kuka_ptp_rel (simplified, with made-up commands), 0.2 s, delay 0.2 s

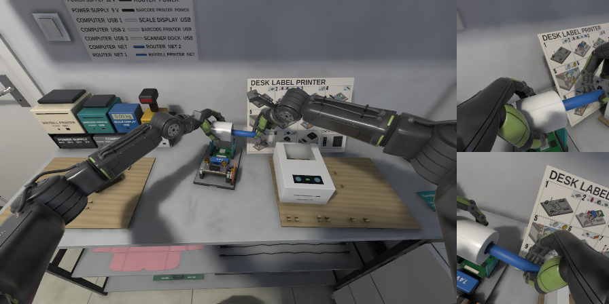R joints 91 32 -96 82 63 -53 75, 644 -103 963, 6 32 -95, 99 -15 1, 16, tips 14 32 124, 24 63 125, 5 62 125, -10 43 56, -22 42 51. L joints 65 28 -64 74 64 -32 37, 670 33 956, 16 -59 -79, -93 16 -32, 63, tips 15 -7 124, 24 -86 125, 6 -85 125, -10 -43 56, -22 -42 51. Torso joints 407. Base. Head 0 43. Camera 108 0 1380, 72 0 -69, 0 -100 0

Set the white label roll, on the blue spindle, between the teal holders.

R: PTP_REL {A1 -0.08, A2 -0.58, A3 0.08, A4 -0.53, A5 -0.04, A6 -0.06, A7 0.04}
R: GRIP(0.8)
L: GRIP(48.2)
